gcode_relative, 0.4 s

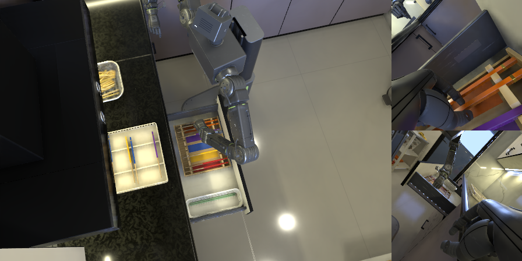R 202 -392 218, 9 33 -94, 25 91 34, 1, tips 19 27 105, 18 52 106, 4 29 64, -7 28 54, -17 30 50. L 207 171 29, 0 -11 -99, 6 99 -10, 0, tips 20 -27 105, 18 -50 106, 5 -29 64, -8 -28 55, -17 -30 49. Base. Camera 507 748 1847, -14 -30 -94, -90 44 -1

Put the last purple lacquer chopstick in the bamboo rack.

T1 G91 G1 X0.0 Y0.0 Z0.0 A0.0 B0.0 C0.0 S0.9
T2 G91 G1 X2.0 Y1.3 Z10.3 A0.0 B0.0 C0.2 S0.9
